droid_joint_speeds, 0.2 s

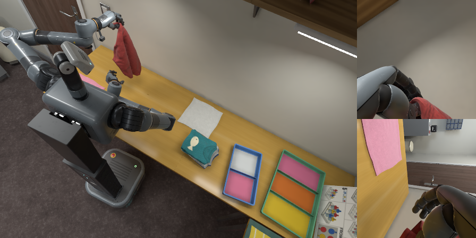R joints 35 30 -79 127 -16 -67 2, 420 107 1048, 80 -6 -60, 10 99 3, 50, tips 17 14 124, 27 80 124, 6 80 124, -16 80 121. L joints 55 91 -42 141 27 -51 80, 562 134 1353, 65 -17 -74, -72 19 -67, 0, tips 16 -44 121, 25 -59 124, 6 -59 124, -13 -54 121. Torso joints 766. Base. Camera -284 -513 2115, 50 11 -86, 40 -91 11

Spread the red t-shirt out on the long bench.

[-0.11, -0.24, 0.07, 0.01, -0.15, -0.42, -0.16, 0.48, 0.000, 0.000, 0.000, 0.000, 0.000, 0.000, 0.000, 0.000, 0.000, 0.000, 0.000, 0.000, -0.01, 0.00, 0.00, 0.00, -0.01, 0.01, 0.01, 1.00, 0.000, 0.000, 0.000, 0.000, 0.000, 0.000, 0.000, 0.000, 0.000, 0.000, 0.000, 0.000, 0.003, 0.000, 0.000, 0.00]
